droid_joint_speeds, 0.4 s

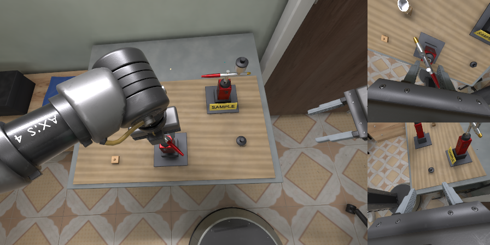R joints 69 52 -58 113 -70 11 -112, 499 -194 194, 10 66 -74, 99 -14 0, 66. L joints 112 24 -119 96 -69 18 -18, 551 210 184, -1 0 -100, 3 -100 0, 44. Torso joints 730. Camera 386 139 683, 36 1 -93, -17 -98 -8

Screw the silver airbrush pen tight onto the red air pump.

[0.00, 0.00, 0.00, 0.01, 0.00, 0.00, 0.00, 0.40, -0.06, 0.00, 0.01, 0.00, 0.01, -0.04, 0.12, 0.60, 0.000]
